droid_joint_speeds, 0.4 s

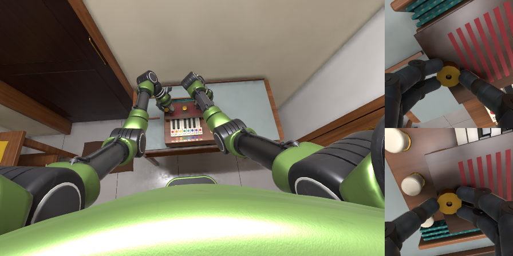R joints -21 26 54 -34 -100 -61, 564 -104 160, -1 1 -100, 14 99 1, 18, tips 0 -19 145, 12 17 146, -12 15 145. L joints -6 24 56 35 -99 63, 561 111 160, -1 1 -100, -55 -84 -1, 17, tips 0 19 145, 12 -15 146, -12 -15 145. Torso joints 844. Base. Camera 92 -6 1044, 36 -3 -93, -8 -100 0

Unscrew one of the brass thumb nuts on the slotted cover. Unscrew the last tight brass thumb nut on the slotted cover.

[0.03, -0.44, 0.63, 0.09, 1.14, -1.73, 0.97, 0.000, 0.000, 0.000, 0.000, 0.000, 0.000, 0.000, 0.000, 0.000, -0.06, -0.43, 0.62, -0.15, 1.16, 1.76, 0.98, 0.000, 0.000, 0.000, 0.000, 0.000, 0.000, 0.000, 0.000, 0.000, 0.000, 0.000, 0.000, 0.000]
